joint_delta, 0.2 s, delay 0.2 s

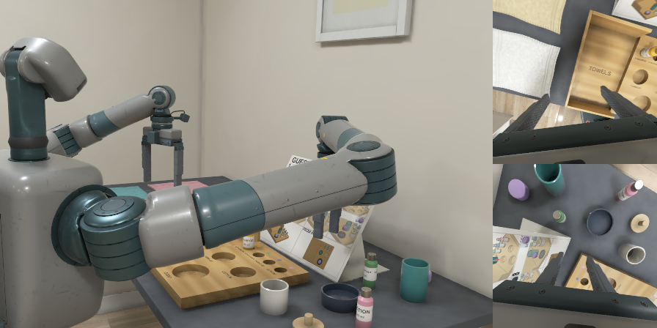R joints 106 39 -96 83 -78 95 -40, 680 -271 941, 0 1 -100, -99 11 0, 57. L joints 94 42 -67 96 96 -115 56, 608 268 994, 0 0 -100, 0 -100 0, 128. Torso joints 555. Base. Camera -366 -827 1324, 77 61 -18, 62 -78 3

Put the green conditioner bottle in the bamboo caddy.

R490517474372482494489500
